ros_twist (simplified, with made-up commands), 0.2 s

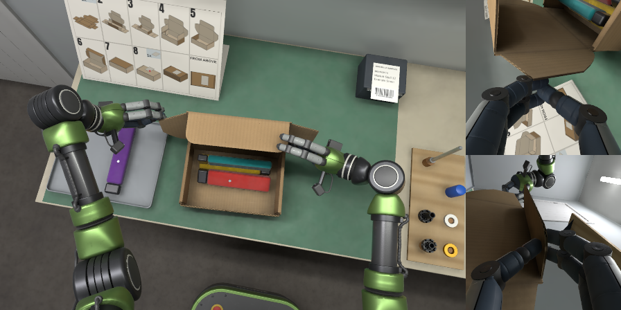R 639 53 998, 10 96 27, -27 -24 93, 0, tips 0 -9 144, 12 8 146, -12 5 146. L 664 353 960, 41 -81 -43, -20 38 -90, 0, tips 0 2 144, 12 -3 146, -12 -4 145. Base. Camera 391 128 1760, 25 4 -97, 19 -98 1

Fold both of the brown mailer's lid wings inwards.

right_twist: {linear: {x: 0.001, y: 0.000, z: -0.009}, angular: {x: 0.02, y: -0.18, z: -0.03}}
right_gripper: {position: 0.000}
right_thumb: {thumb_x: 0.000, thumb_y: 0.000, thumb_z: 0.000}
right_index: {index_x: 0.000, index_y: 0.000, index_z: 0.000}
right_middle: {middle_x: 0.000, middle_y: 0.000, middle_z: 0.000}
left_twist: {linear: {x: -0.051, y: -0.020, z: 0.005}, angular: {x: 0.00, y: 0.00, z: 0.00}}
left_gripper: {position: 0.000}
left_thumb: {thumb_x: 0.000, thumb_y: 0.000, thumb_z: 0.000}
left_index: {index_x: 0.000, index_y: 0.000, index_z: 0.000}
left_middle: {middle_x: 0.000, middle_y: 0.000, middle_z: 0.000}
cmd_vel: {linear: {x: 0.000, y: 0.000}, angular: {z: 0.00}}
